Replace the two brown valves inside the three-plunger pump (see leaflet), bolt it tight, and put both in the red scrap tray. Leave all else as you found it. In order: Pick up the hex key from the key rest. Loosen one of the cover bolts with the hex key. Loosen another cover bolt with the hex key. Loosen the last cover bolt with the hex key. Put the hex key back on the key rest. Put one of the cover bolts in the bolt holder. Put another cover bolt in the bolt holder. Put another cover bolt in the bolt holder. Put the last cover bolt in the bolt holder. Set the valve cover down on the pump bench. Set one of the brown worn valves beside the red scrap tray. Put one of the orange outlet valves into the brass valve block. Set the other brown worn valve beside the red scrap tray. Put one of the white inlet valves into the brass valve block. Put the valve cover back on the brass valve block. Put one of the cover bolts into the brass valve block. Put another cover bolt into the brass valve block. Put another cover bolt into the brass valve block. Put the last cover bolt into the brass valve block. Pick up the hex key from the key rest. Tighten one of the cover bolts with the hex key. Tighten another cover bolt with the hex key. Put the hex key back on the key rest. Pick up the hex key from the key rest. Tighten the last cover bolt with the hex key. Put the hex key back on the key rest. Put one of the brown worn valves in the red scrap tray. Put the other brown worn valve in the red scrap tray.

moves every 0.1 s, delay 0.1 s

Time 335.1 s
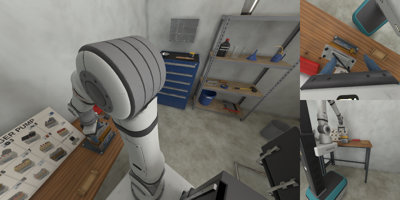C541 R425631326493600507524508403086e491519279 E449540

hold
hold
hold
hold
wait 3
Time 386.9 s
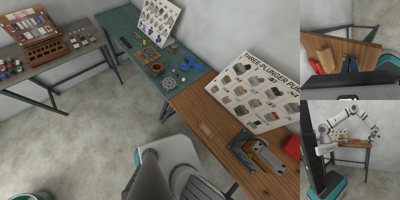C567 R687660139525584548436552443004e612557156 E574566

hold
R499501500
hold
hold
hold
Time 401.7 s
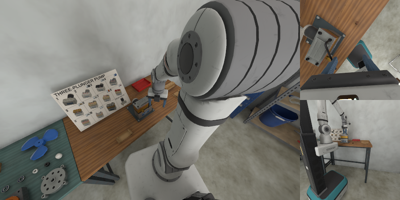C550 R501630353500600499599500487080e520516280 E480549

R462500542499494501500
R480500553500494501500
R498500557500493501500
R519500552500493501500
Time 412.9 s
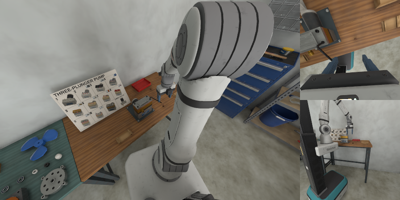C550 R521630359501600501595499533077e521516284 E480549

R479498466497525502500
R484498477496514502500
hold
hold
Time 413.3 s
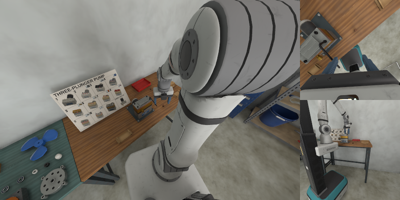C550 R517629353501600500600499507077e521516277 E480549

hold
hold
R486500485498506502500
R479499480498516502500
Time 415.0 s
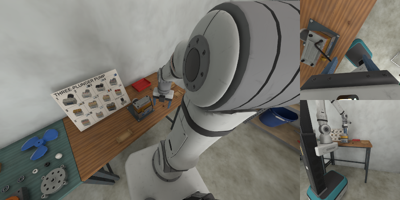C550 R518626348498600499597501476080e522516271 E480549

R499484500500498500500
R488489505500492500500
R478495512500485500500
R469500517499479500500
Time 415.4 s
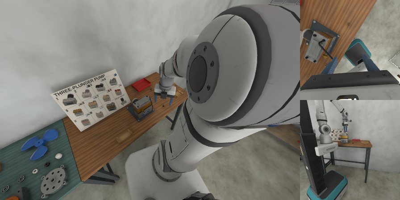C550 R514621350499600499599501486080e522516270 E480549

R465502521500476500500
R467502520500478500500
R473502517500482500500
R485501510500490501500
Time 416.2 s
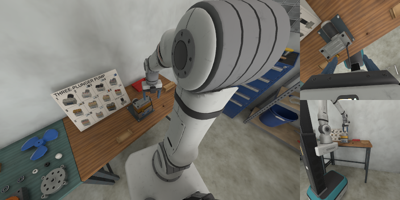C550 R500621358499600498598501519080e520516281 E480549

R513499496
R526498493
R536499491500501500500
R536502492
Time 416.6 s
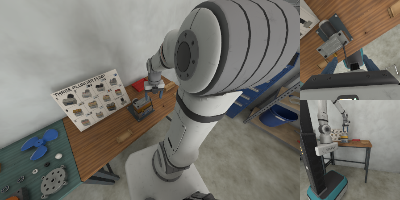C550 R507621356499600498598502519080e521516278 E480549

R529510494500501499500
R519517495
R508521497
R501520499500502500500
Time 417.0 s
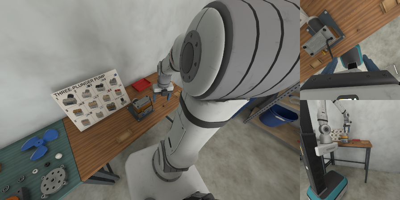C550 R517627354499600498598501517080e522516278 E480549

R495513495500508500500
R491505490500515500500
R488500486500519500500
R487499487500519500500
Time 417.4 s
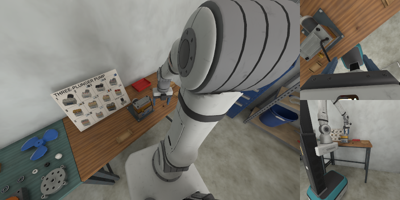C550 R515630351499600498600501504080e522516278 E480549

R487500491500518500500
R485500492500516500500
R483501494500514501500
R482501495500512501500
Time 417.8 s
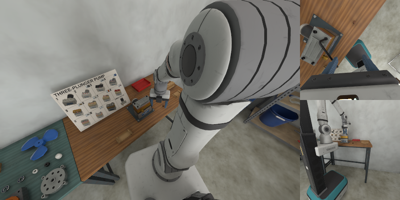C550 R510630348500600499597500477076e521516275 E480549

R484502497500508501500
R487502499
hold
hold
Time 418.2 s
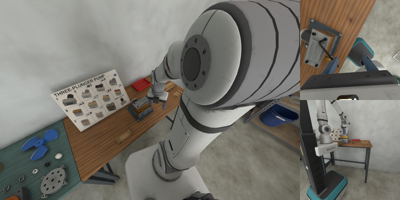C550 R509630347500600499595500469076e521516274 E480549

R485503499500504502500
R482503498500508502500
R483503499500507501500
hold
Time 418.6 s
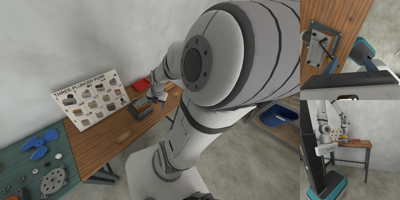C550 R507630346499600499592500461076e521516274 E480549

R489503501
hold
hold
R484503500500506502500
R480503499500512502500
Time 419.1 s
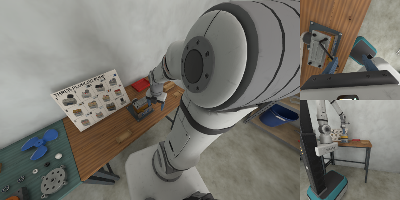C550 R506630346499600499591500458076e521516274 E480549

R481503500500510501500
hold
hold
hold
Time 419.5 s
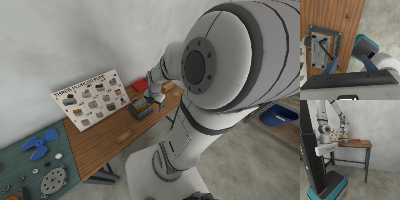C550 R504630345499600499586500449076e521516274 E480549

R483503503500506502500
R478503502500512502500
R479503503500510501500
R485503504500504501500
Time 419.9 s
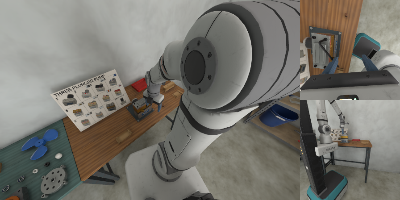C549 R501629345499600499579500439075e520516274 E480549

R487503505
hold
hold
R493503503
R500503500
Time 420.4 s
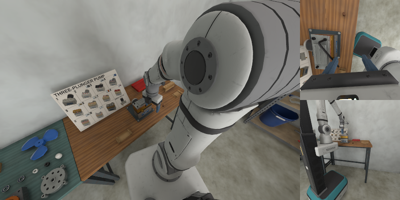C549 R501629344499600499578500438076e521516274 E480549

R507502496
R513500493
R514494493
R513487494
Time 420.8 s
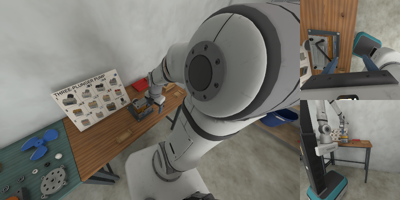C550 R506629342498600499579501438080e523516269 E480549

R507481497
R500479501500498500500
R492485512500491500500
R486494523500483500500
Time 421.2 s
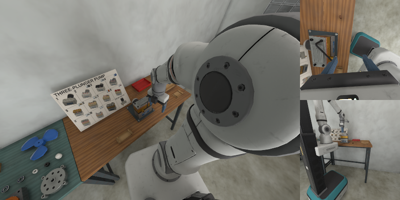C550 R508622342498600500580502440080e524516264 E480549

R479500532500475500500
R476499535500472500500
R478499530500474500500
R484500524500480500500
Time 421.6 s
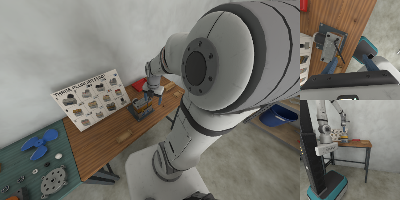C550 R500621354498600498596501470080e521516278 E480549

R491500513500489500500
hold
R500499500501499500500
hold
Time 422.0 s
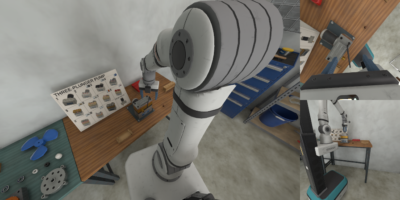C550 R496621358499600498599501484080e519516282 E480549

R500500500
R499501501499500495460
R497503501498501486460
R495504502497501477460
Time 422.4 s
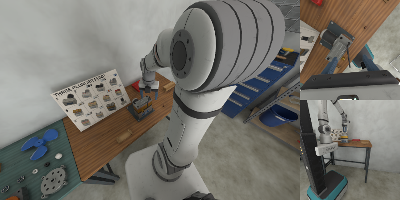C550 R496621358503600498599497485080e518516284 E480549

R495505503497501471460
R495504503496500469460
R495504503496500469462
R496504503496501469500
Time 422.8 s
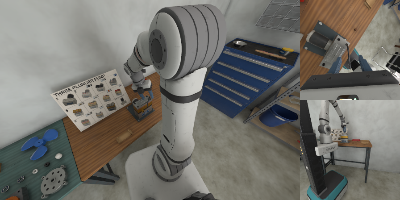C550 R493623359541591493590458485045e507520298 E480549

R498504502497501468500
R499504502496501468500
R499504500496500468500
R500504500496500470500
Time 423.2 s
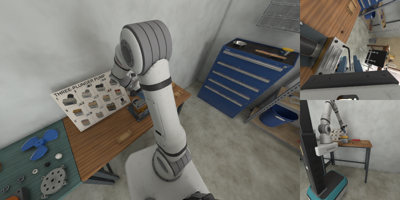C550 R492626360576564488563423487020e490530313 E480549

R501504499497500473500
R505504499498501480500
R509504499499500490500
R510503498499500497500
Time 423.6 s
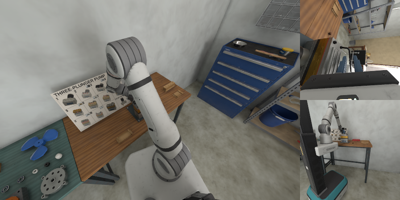C550 R493629360593534486533406490020e480539321 E480549

hold
hold
hold
hold
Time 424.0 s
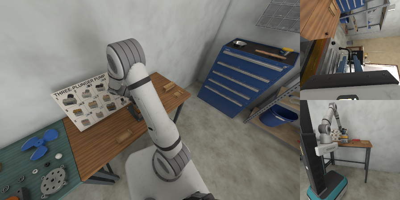C550 R495629360593534486533406491020e481538321 E480549

R500500500500500500480
hold
hold
hold
hold
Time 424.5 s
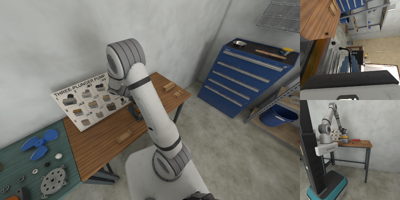C550 R495629360593534486533406491005e481538321 E480549

hold
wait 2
R502499500498500507500
R503498500496499513500
R504495500496499515500
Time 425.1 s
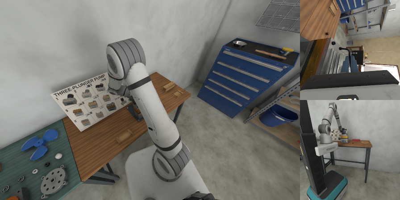C550 R495629360591539485538408492004e484536319 E480549

R503491500497500512500
R502482500498501508500
R505476502500501505500
R516480510502504510500
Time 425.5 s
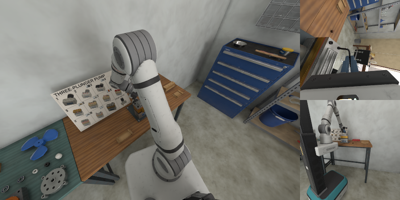C550 R496623360584552484552415496004e491530313 E480549

R531491521504509518500
R542505531506513525500
R545516535508514528500
R545522537511514529500
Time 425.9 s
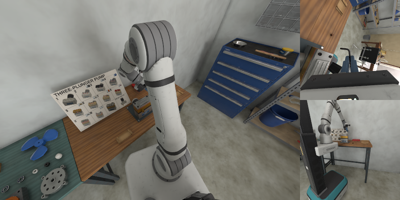C550 R511622371561576477574435480004e506525312 E480549

R545524537512514529500
R546525535514514528500
R547527534515514527500
R547527534516514526500
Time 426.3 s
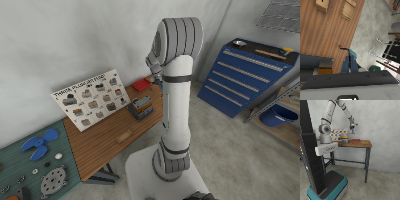C550 R528630384527595482585468458004e521525316 E480549

R546528535517514525500
R545531536518514523500
R546534537519514522500
R546535537519513521500
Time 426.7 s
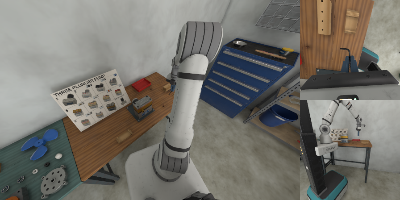C550 R547641398491600503579509439004e536531323 E480549

R545535537519513519500
R539536532517511516500
R531536526515509513500
R518531515510506508500
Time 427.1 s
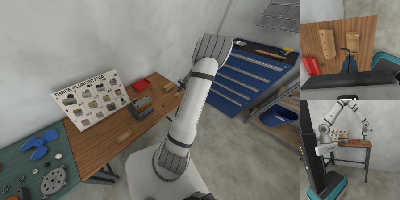C550 R565655411470591529562542434004e553542333 E480549

R507524507
R500513502
hold
R499501500
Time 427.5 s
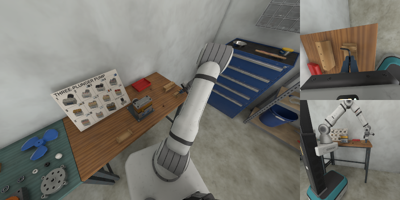C550 R569663413467587536557549434004e556546336 E480549

hold
hold
hold
R500502499501500502500
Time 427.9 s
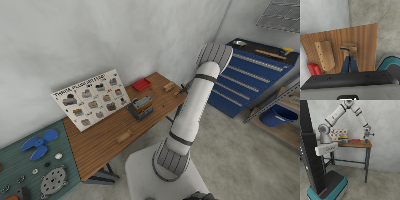C550 R569663414467587536557549434004e556546336 E480549

R500505498502500502500
R500507498
R499507499
R499507500
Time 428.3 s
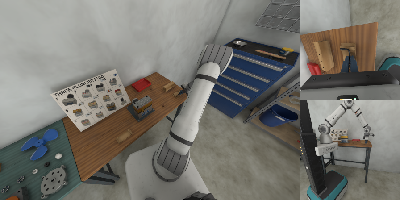C550 R569666413465586538556551435004e558547337 E480549

R500506500
R500503500
R500502500500499500500
hold
